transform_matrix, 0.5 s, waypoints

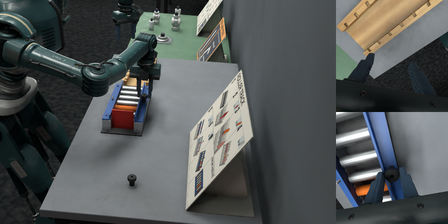R 466 -9 86, 0 -1 -100, 100 1 0, 29. L 322 411 152, 0 0 -100, -76 -65 0, 66. Base. Camera 650 -1512 858, -5 87 -49, 99 9 5
right matrix: -0.006 1.000 -0.005 0.466 1.000 0.006 -0.006 -0.009 -0.006 -0.005 -1.000 0.086; gripper: 0.029
left matrix: 0.652 -0.758 0.000 0.322 -0.758 -0.652 -0.004 0.411 0.004 0.003 -1.000 0.152; gripper: 0.066
base: 0.000 0.000 0.000

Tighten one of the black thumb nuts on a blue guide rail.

right matrix: -0.006 1.000 -0.005 0.466 1.000 0.006 -0.006 -0.009 -0.006 -0.005 -1.000 0.087; gripper: 0.035
left matrix: 0.653 -0.757 0.013 0.322 -0.757 -0.653 0.000 0.411 0.008 -0.010 -1.000 0.151
